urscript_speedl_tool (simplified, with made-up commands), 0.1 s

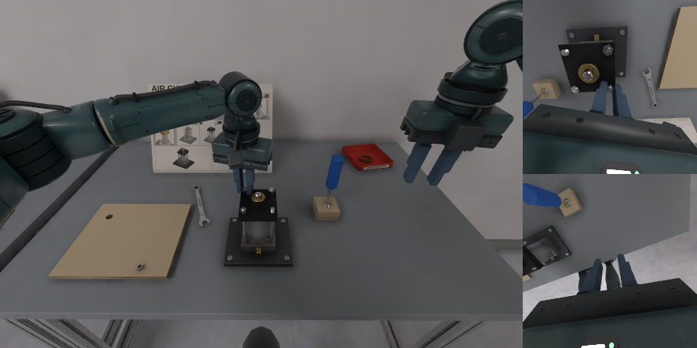R 273 241 304, 0 100 0, 99 0 -17, 28. L -37 338 385, 0 100 0, -96 0 28, 12. Base. Head 0 38. Camera 497, 0 62 79, 100 0 0

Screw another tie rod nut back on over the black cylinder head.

right: speedl(in_tool([0.000, 0.000, 0.000, 0.00, 0.00, 0.00]), a=5)
right: rq_move(190)
left: speedl(in_tool([-0.002, -0.003, 0.001, 0.01, 0.00, 2.19]), a=5)
left: rq_move(255)
set_base([0.000, 0.000, 0.00])
set_head([0.00, 0.00])
